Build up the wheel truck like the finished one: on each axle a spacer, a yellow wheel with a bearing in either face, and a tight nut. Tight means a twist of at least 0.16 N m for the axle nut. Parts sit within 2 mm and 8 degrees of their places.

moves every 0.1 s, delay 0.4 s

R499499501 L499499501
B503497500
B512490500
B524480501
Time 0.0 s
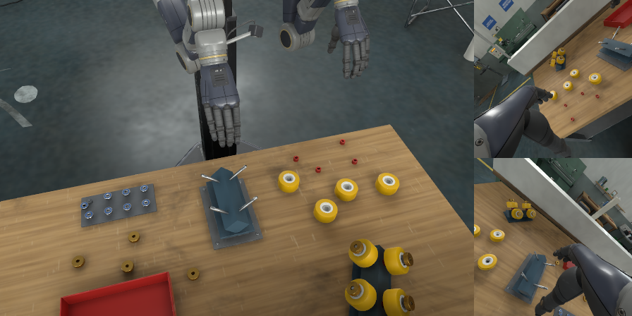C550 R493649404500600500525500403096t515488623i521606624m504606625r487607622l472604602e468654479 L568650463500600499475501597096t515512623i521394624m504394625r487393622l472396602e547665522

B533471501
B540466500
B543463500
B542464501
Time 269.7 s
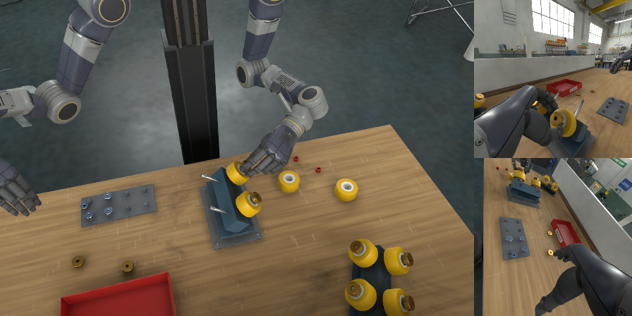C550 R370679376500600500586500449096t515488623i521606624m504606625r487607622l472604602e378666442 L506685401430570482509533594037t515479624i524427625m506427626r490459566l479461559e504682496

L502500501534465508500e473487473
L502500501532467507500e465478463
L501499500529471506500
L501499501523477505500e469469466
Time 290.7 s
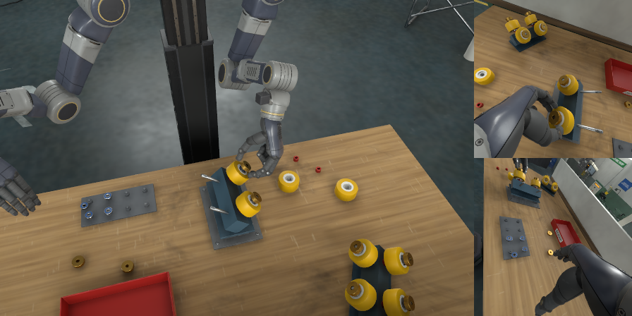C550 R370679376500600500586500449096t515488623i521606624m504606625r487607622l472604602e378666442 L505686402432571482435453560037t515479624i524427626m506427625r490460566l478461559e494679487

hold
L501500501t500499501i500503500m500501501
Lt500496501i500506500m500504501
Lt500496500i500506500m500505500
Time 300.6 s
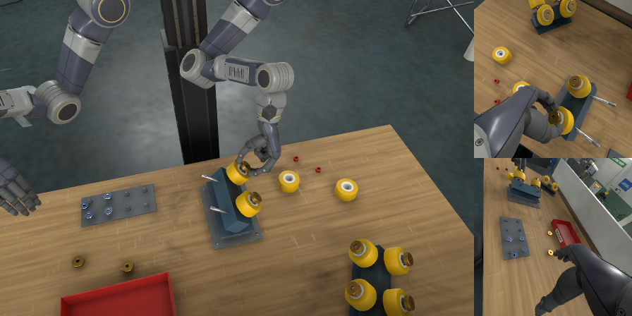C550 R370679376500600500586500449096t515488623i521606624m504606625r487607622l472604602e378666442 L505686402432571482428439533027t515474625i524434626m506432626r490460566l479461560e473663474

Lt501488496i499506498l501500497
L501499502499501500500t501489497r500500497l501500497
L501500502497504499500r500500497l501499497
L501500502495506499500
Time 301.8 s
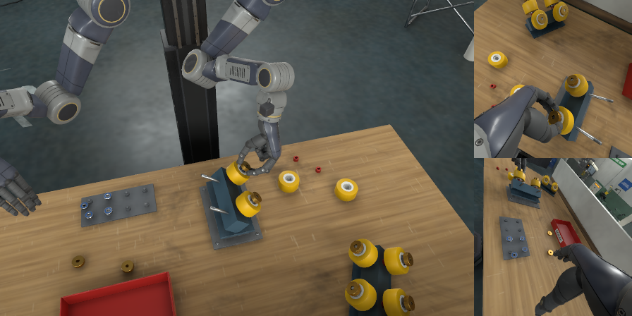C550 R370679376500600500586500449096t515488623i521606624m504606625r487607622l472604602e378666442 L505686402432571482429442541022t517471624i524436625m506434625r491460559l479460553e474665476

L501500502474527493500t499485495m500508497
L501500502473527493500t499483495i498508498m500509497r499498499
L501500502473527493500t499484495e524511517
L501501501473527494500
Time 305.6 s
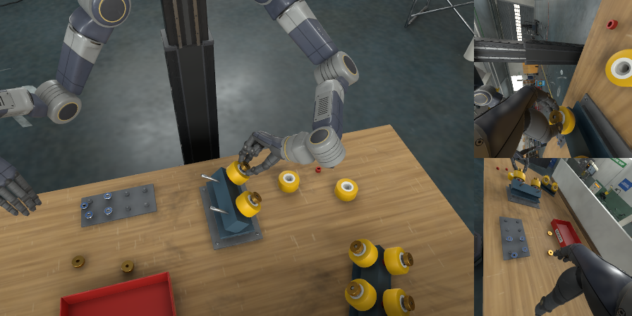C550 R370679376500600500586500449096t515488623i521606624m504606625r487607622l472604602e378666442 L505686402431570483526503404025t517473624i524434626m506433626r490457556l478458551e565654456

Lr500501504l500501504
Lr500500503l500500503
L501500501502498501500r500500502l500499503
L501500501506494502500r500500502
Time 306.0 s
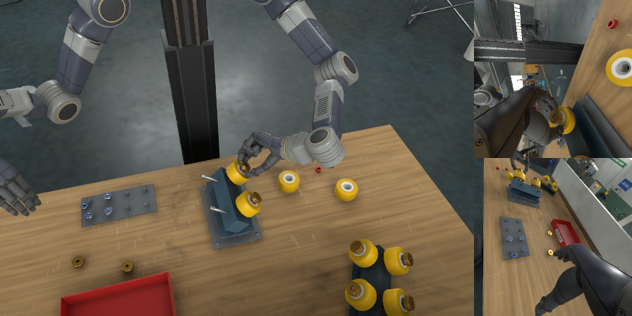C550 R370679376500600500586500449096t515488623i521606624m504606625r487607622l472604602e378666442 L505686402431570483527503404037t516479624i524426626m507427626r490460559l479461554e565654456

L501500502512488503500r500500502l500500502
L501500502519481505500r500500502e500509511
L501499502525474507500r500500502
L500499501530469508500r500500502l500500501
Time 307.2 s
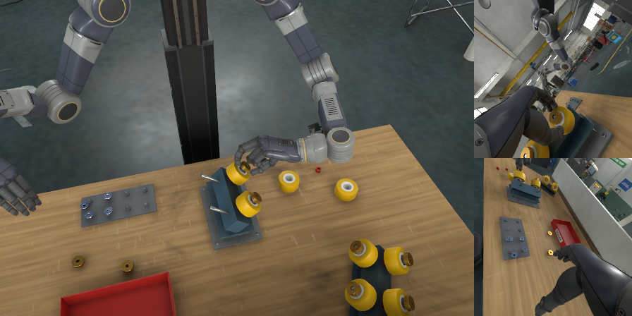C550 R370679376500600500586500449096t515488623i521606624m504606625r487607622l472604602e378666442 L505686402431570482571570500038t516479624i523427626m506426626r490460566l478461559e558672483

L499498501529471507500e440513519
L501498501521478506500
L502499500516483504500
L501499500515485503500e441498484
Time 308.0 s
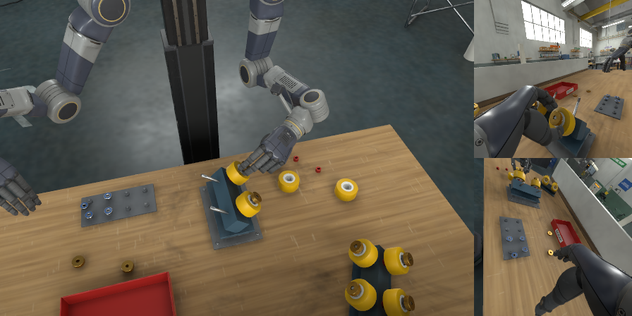C550 R370679376500600500586500449096t515488623i521606624m504606625r487607622l472604602e378666442 L505685401431570480519543588038t516479624i523427626m506426626r490460566l478461559e514683498

L500500501534466508500e476491490
L501500501534466509500
L502500500533466509500e470482468
L502500500531469507500e464474461
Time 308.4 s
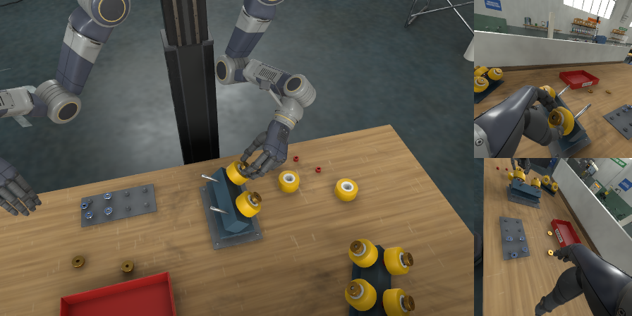C550 R370679376500600500586500449096t515488623i521606624m504606625r487607622l472604602e378666442 L504686402431570482475500597038t516479624i523427626m506426626r490460566l478461559e493679495

L501500500527473506500
L501499501520480504500
L501499502513487503500e486483481
L501500502507494502500
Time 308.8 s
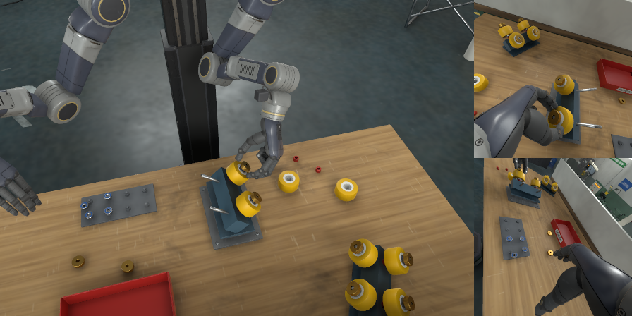C550 R370679376500600500586500449096t515488623i521606624m504606625r487607622l472604602e378666442 L505686402431570482436453561038t516479624i523427626m506426626r490460566l478461559e479671483

hold
hold
Lt499498500i500504499m500504499
Lt499495500i500506499m500506499
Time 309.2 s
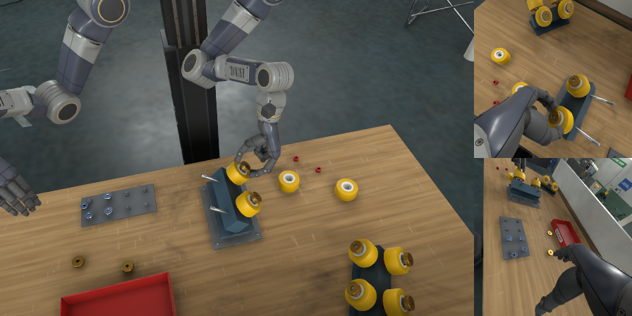C550 R370679376500600500586500449096t515488623i521606624m504606625r487607622l472604602e378666442 L505686402432571482428439533038t516479624i523427626m506426626r490460566l478461559e473663474

Li500505500
Lt500496500i500504500m500505500
Lt500496500i500503500m500504500
Lt500496500i500505500m500499500
Lt500496500
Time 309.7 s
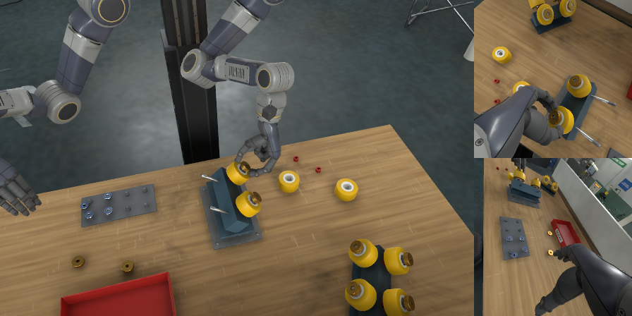C550 R370679376500600500586500449096t515488623i521606624m504606625r487607622l472604602e378666442 L505686402432571482428439533031t515476624i523431625m506431625r490460566l478461559e473663474

Lt500499500i500499500m500502500
Lt501493498i500502499m500506499r500500499l501500499
Lt501491497i499504498m500507498r500500497l501500497
Lt501490497i499506498
L501500501497502499500t501489497m499506498r500500497
L500499501494506498500m499506498r500500497l500500498
L501499501489512497500l500500498
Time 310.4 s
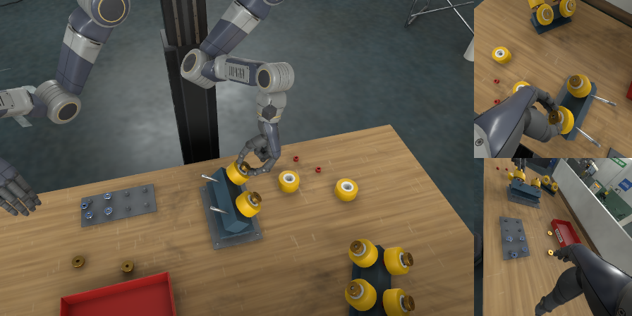C550 R370679376500600500586500449096t515488623i521606624m504606625r487607622l472604602e378666442 L505686402432571482428439534023t515472624i524434625m507433626r490460566l479461559e473663474

L501499501484516496500t500489497r500500497l501499498
L501499501487512497500t500488497m500506498r500500497l501499498
L501499501494505499500l500499498
Li499506499m500507498r500499497l500500498
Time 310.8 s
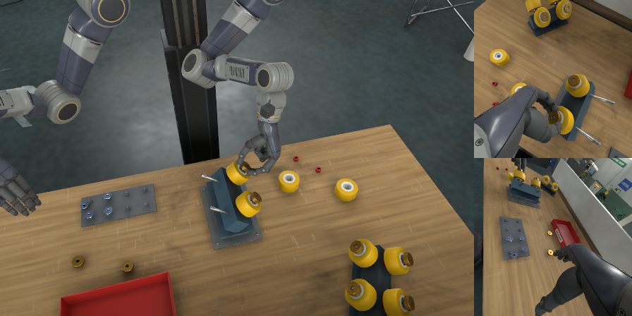C550 R370679376500600500586500449096t515488623i521606624m504606625r487607622l472604602e378666442 L505686402432571483430443542022t516471624i523435625m506433625r490460562l479460556e475666477

Lt500487497l500500498
L501499501499500500500l500499498
L501500501491509498500t500486496r500499499
L501500502481521495500
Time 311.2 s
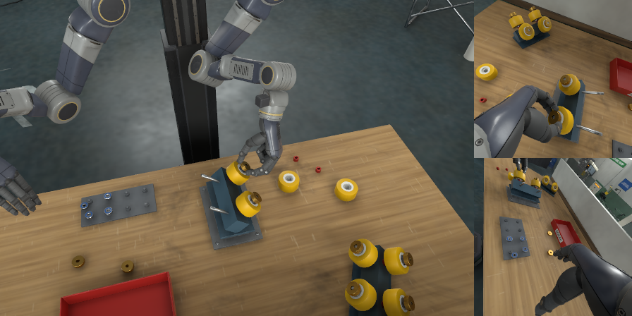C550 R370679376500600500586500449096t515488623i521606624m504606625r487607622l472604602e378666442 L505686402432571482435453560022t516471624i523435625m506433625r490460559l479459553e477669482

L501500502475526494500t500485495m500508497r499498499
L501500502473527494500i500506498e523515524
L502500502473527493500
L502501501473526493500
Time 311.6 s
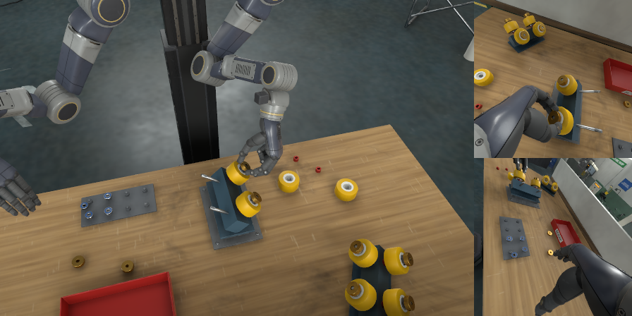C550 R370679376500600500586500449096t515488623i521606624m504606625r487607622l472604602e378666442 L505686402432571482444465575021t515471624i523436625m506434625r490459556l478458551e481672486

L502501501473526494500e527511506
L502501501474527494500
L502501501475526493500
L503501501476524494500
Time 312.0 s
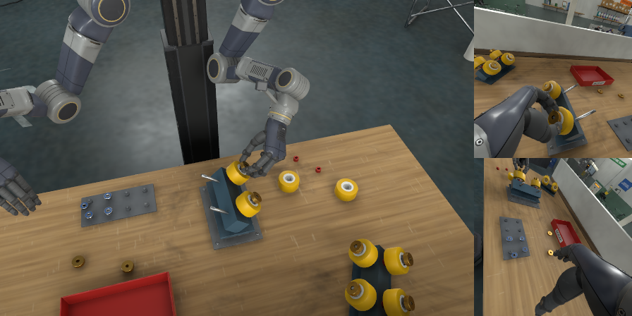C550 R370679376500600500586500449096t515488623i521606624m504606625r487607622l472604602e378666442 L505686402432571482475500597021t515471624i524436625m506434625r490457556l478458551e490677493

L502501501476523495500e582503517
L502502502476524495500t498483495m501506498
L503501501476525494500
L502501500475525494500
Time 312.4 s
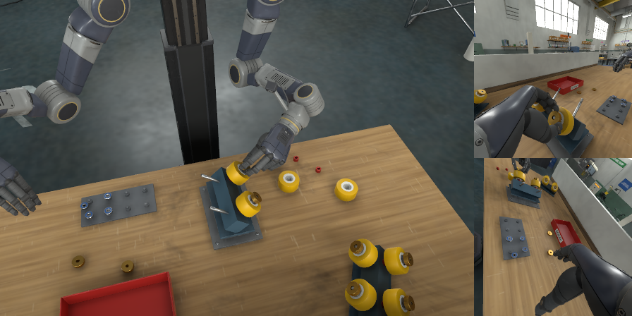C550 R370679376500600500586500449096t515488623i521606624m504606625r487607622l472604602e378666442 L505686402432571482516538591021t516472624i524437625m506435625r490457556l478458551e506683497

L502501500474526494500
L502500500473526494500
L501500500473527493500
L501500500473527493500
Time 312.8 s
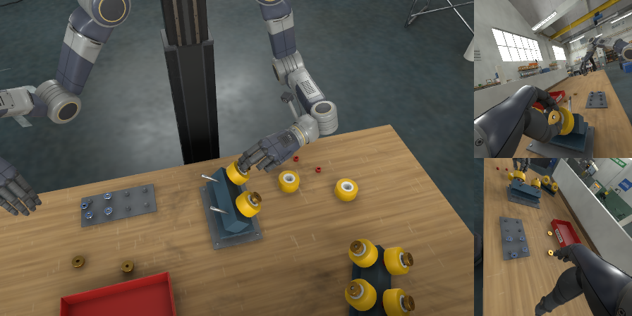C550 R370679376500600500586500449096t515488623i521606624m504606625r487607622l472604602e378666442 L505686402431570482553566553021t516471624i524436625m507434625r490457556l478458551e545680497

L501500500474527493500
L501499500474527493500e518478464
L501499500474527493500
L501500500474527493500
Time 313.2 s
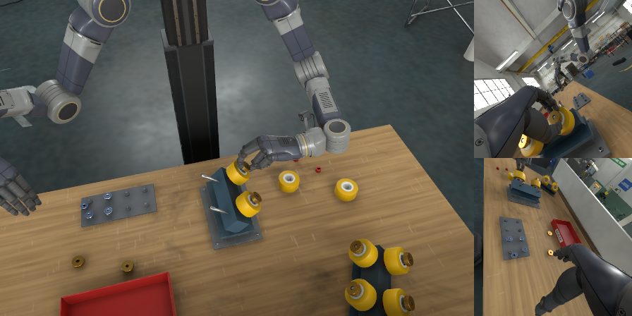C550 R370679376500600500586500449096t515488623i521606624m504606625r487607622l472604602e378666442 L505686402431570482570571505021t516471624i524436625m507434625r490457556l478458551e556675487

L501500500473527493500
L501500501473527493500e506479472
L501500501475526493500
L501500501477524493500t498486496i498507498m499508496
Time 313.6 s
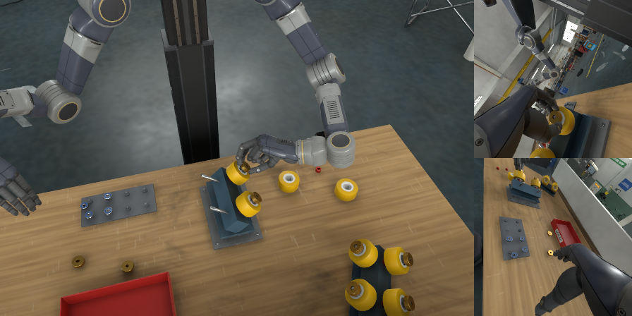C550 R370679376500600500586500449096t515488623i521606624m504606625r487607622l472604602e378666442 L505686402430570482567555450021t516471624i524436625m507434625r490457556l478458551e563666471

L500500501481520494500
L500500501487514496500
L501500502492508497500
hold
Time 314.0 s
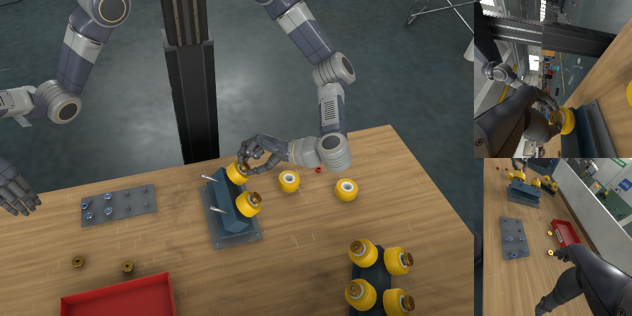C550 R370679376500600500586500449096t515488623i521606624m504606625r487607622l472604602e378666442 L505686402430569482540517410021t516470624i524435625m507433625r490457556l478458551e565656458

hold
hold
hold
hold
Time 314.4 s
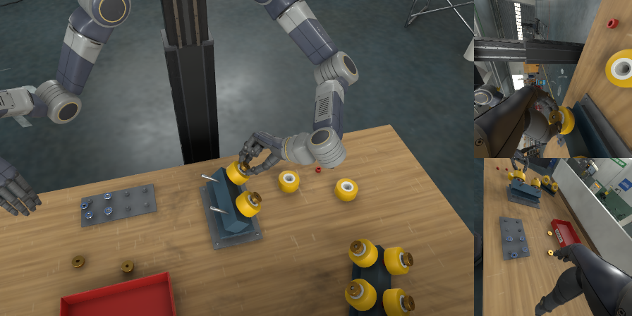C550 R370679376500600500586500449096t515488623i521606624m504606625r487607622l472604602e378666442 L505686402430570482527503404021t516470624i524435625m506433625r490457556l478458551e565654456

Lt499491498i499504499m500505499
Lt500498500i500501500m500501500
Lt500501500i500499500m500499500
Lt500502500i500497500m500497500
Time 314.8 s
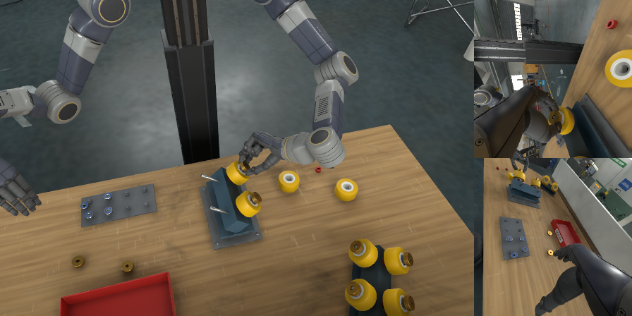C550 R370679376500600500586500449096t515488623i521606624m504606625r487607622l472604602e378666442 L505686402431570483527503404021t515471624i523436625m506433625r490457556l478458551e565654456

L500500501t500503500i500496500m500496500
Lt500506500i500494500m500495500r500501501l500501501
Lt500506500m500497500r500503503
Li500496500m500498500r500502506l501502505
Ll500501504
Lr500500503l500501503
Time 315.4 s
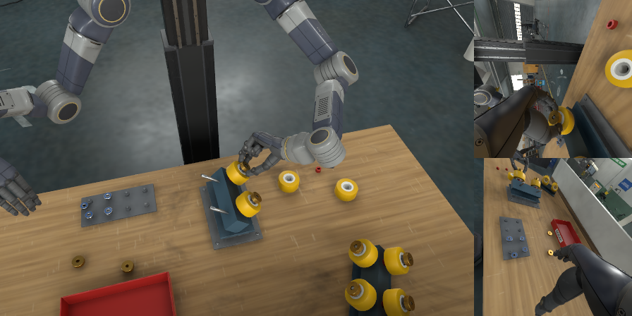C550 R370679376500600500586500449096t515488623i521606624m504606625r487607622l472604602e378666442 L505686402431570483527503404030t515475624i524431625m506429625r490458556l478458551e565654456

L501499501501499500500r500500502l501501503
L500499501505495501500r500500502l501501503
L500499501510490503500
L500499501517483505500r500500502l500500502e499507509
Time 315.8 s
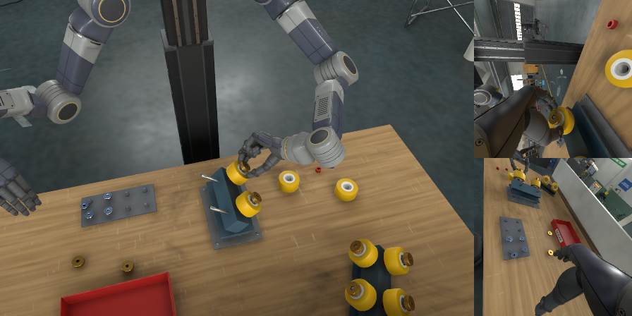C550 R370679376500600500586500449096t515488623i521606624m504606625r487607622l472604602e378666442 L505686402431570483527503404037t515479624i524427625m506427625r490460562l478460555e565654456

L501499501523476506500r500500502
L501500501527471507500r500500502
L501500501530468508500
L500500501532467509500e494522534
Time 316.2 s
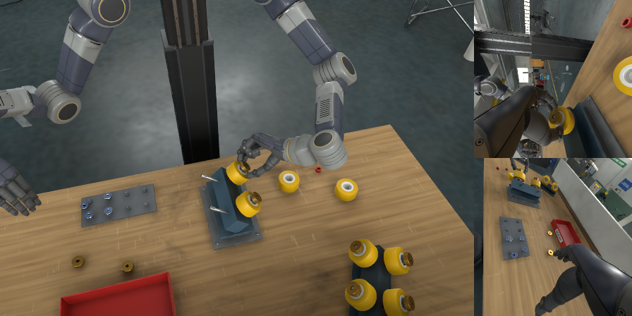C550 R370679376500600500586500449096t515488623i521606624m504606625r487607622l472604602e378666442 L505686402431570483538515408037t515479624i524427625m506427625r490460564l479461558e565656457

L500499501531469509500
L501499502527472507500
L501499502522477506500
L500499501515485504500
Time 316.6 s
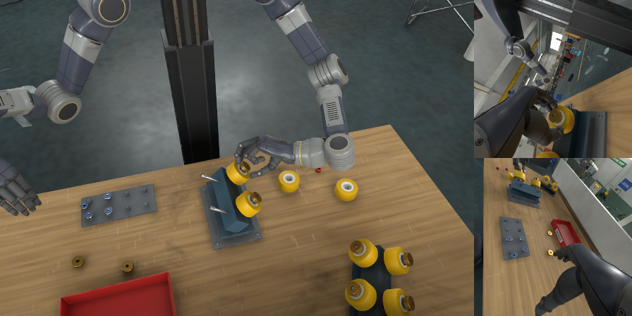C550 R370679376500600500586500449096t515488623i521606624m504606625r487607622l472604602e378666442 L505686401431570482569557457037t515479624i524427625m506427625r490460566l479461559e563666471

L500500501509491502500
hold
hold
Lt500498500i500501500m500502500
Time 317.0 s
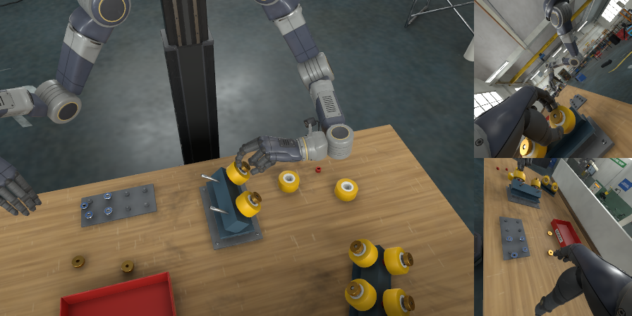C550 R370679376500600500586500449096t515488623i521606624m504606625r487607622l472604602e378666442 L505686401431570482571571501037t515479624i524427625m506427625r490460566l479461559e558672482

Lt500495500i500504500m500505500
hold
Lt500496500i500504500m500505500
Lt500496500i500504500m500505500
Lm500505500
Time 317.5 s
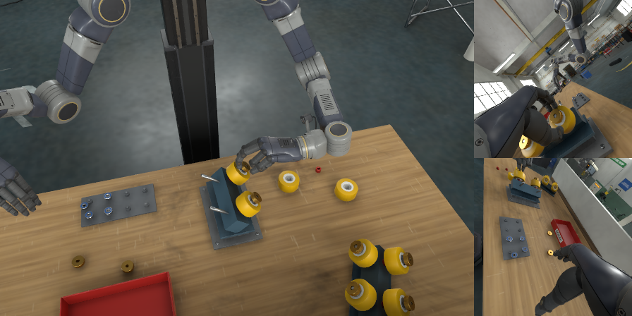C550 R370679376500600500586500449096t515488623i521606624m504606625r487607622l472604602e378666442 L505686401431570482570571509036t515479624i524428625m506428625r490460566l479461559e556674485

Lt500496500i500499500m500501500
Lt500498500i500501500m500502499
Lt501483495i499508498m500509496r500500498l500499499
Lt503470488i498516496m499516493r500500497l501500497
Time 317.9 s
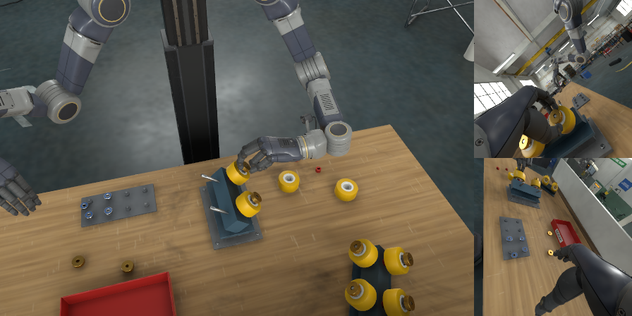C550 R370679376500600500586500449096t515488623i521606624m504606625r487607622l472604602e378666442 L505686401431570482570571508025t515473624i524432625m506434626r490460566l479461559e556674485

Lt504464483i498519494m499520491
L501499501498502500500r500500497l501500497
L501499501494505499500i497519493m499519491r500500497
L500499502490510498500l500500498e511491487
L500499502488513497500t504465484i496520493r500500497l500500498
L500498501486514496500
